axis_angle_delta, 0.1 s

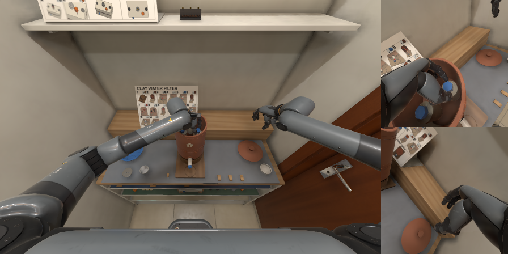R 586 -375 366, 5 -10 -99, 96 27 2, 52, tips 17 12 124, 27 81 125, 6 81 124, -13 41 66. L 569 -36 329, -24 -21 -95, -93 33 16, 16, tips 17 -23 124, 25 -69 125, 6 -43 71, -13 -40 63. Base. Head 0 50. Camera 127 0 875, 64 0 -77, 0 -100 0

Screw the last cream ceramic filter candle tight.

right position: 0.0 0.0 0.0; gripper: 5.2; thumb: 0.0 0.0 0.0; index: 0.0 0.0 0.0; middle: 0.0 0.0 0.0; ring: 0.0 0.0 0.0
left position: -0.1 0.0 0.0; rotation: 0.00 0.00 1.00 8.5; gripper: 1.7; thumb: 0.0 0.0 0.0; index: 0.0 0.0 0.0; middle: 0.0 -0.1 0.4; ring: 0.0 0.0 0.4
base: 0.0 0.0 0.0
head: 0.2 0.0
